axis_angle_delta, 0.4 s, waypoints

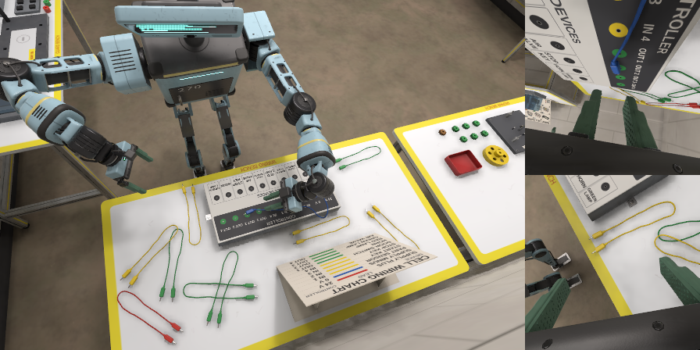R 473 -271 213, 15 45 -88, 95 -31 0, 110. L 662 106 133, -19 -75 -64, 97 -23 -2, 28. Base. Camera 988 -89 1056, -42 20 -88, 32 95 7

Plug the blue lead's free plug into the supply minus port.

right position: 0.0 0.0 0.0
left position: -0.1 -0.8 -2.8; rotation: 0.05 -0.11 0.99 1.7
base: 0.0 0.0 0.0
